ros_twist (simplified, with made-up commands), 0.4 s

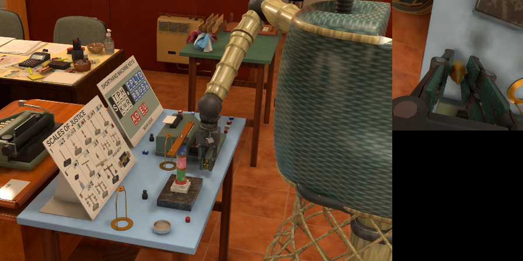R 495 -212 51, 0 0 -100, 98 18 0, 23. Base. Camera -141 1404 997, 35 -83 -42, -92 -40 3

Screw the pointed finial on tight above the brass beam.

twist: {linear: {x: -0.052, y: 0.115, z: 0.177}, angular: {x: -0.01, y: 0.00, z: -0.04}}
gripper: {position: 0.011}
cmd_vel: {linear: {x: 0.000, y: 0.000}, angular: {z: 0.000}}
